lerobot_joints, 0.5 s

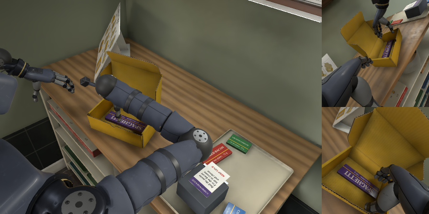R joints 84 26 -76 113 52 -96 78, 517 -30 1004, 0 0 -100, 100 5 0, 68, tips 15 6 125, 21 88 125, 4 88 125, -13 89 121, -27 89 109. L joints 100 83 -93 124 104 -49 -12, 449 247 1024, 12 -13 -98, -63 76 -18, 96, tips 15 24 116, 22 -118 116, 4 -119 118, -12 -119 114, -28 -114 95. Torso joints 657. Base. Camera -72 -450 1653, 69 31 -66, 44 -90 3
{"right_j1.pos": 84.1, "right_j2.pos": 25.9, "right_j3.pos": -75.9, "right_j4.pos": 113.1, "right_j5.pos": 52.4, "right_j6.pos": -96.3, "right_j7.pos": 77.5, "right_grip.pos": 71, "right_thumb_x.pos": 14.9, "right_thumb_y.pos": 5.5, "right_thumb_z.pos": 124.8, "right_index_x.pos": 20.7, "right_index_y.pos": 88.5, "right_index_z.pos": 125.3, "right_middle_x.pos": 4.1, "right_middle_y.pos": 88.3, "right_middle_z.pos": 125.0, "right_ring_x.pos": -12.6, "right_ring_y.pos": 89.2, "right_ring_z.pos": 121.2, "right_little_x.pos": -26.9, "right_little_y.pos": 88.9, "right_little_z.pos": 109.2, "left_j1.pos": 100.5, "left_j2.pos": 83.3, "left_j3.pos": -93.0, "left_j4.pos": 124.4, "left_j5.pos": 103.5, "left_j6.pos": -48.9, "left_j7.pos": -11.8, "left_grip.pos": 100, "left_thumb_x.pos": 15.1, "left_thumb_y.pos": 24.5, "left_thumb_z.pos": 116.3, "left_index_x.pos": 21.5, "left_index_y.pos": -118.3, "left_index_z.pos": 116.4, "left_middle_x.pos": 4.0, "left_middle_y.pos": -118.7, "left_middle_z.pos": 117.7, "left_ring_x.pos": -12.3, "left_ring_y.pos": -119.5, "left_ring_z.pos": 113.8, "left_little_x.pos": -27.5, "left_little_y.pos": -113.7, "left_little_z.pos": 95.3, "t1.pos": 656.9, "forward.pos": 0.0, "left.pos": 0.0, "turn_left.pos": 0.0}

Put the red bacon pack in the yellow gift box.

{"right_j1.pos": 82.8, "right_j2.pos": 46.0, "right_j3.pos": -70.8, "right_j4.pos": 124.2, "right_j5.pos": 61.4, "right_j6.pos": -86.8, "right_j7.pos": 60.3, "right_grip.pos": 75, "right_thumb_x.pos": 14.9, "right_thumb_y.pos": 3.4, "right_thumb_z.pos": 123.9, "right_index_x.pos": 20.7, "right_index_y.pos": 89.0, "right_index_z.pos": 125.3, "right_middle_x.pos": 4.1, "right_middle_y.pos": 89.5, "right_middle_z.pos": 125.0, "right_ring_x.pos": -12.6, "right_ring_y.pos": 90.1, "right_ring_z.pos": 121.2, "right_little_x.pos": -27.5, "right_little_y.pos": 92.0, "right_little_z.pos": 108.5, "left_j1.pos": 100.5, "left_j2.pos": 83.3, "left_j3.pos": -93.0, "left_j4.pos": 124.4, "left_j5.pos": 103.6, "left_j6.pos": -49.0, "left_j7.pos": -11.7, "left_grip.pos": 100, "left_thumb_x.pos": 15.0, "left_thumb_y.pos": 24.5, "left_thumb_z.pos": 116.3, "left_index_x.pos": 21.5, "left_index_y.pos": -118.1, "left_index_z.pos": 116.5, "left_middle_x.pos": 4.0, "left_middle_y.pos": -118.2, "left_middle_z.pos": 118.3, "left_ring_x.pos": -12.3, "left_ring_y.pos": -120.1, "left_ring_z.pos": 113.5, "left_little_x.pos": -27.8, "left_little_y.pos": -115.0, "left_little_z.pos": 93.6, "t1.pos": 656.1, "forward.pos": 0.0, "left.pos": 0.0, "turn_left.pos": 0.0}
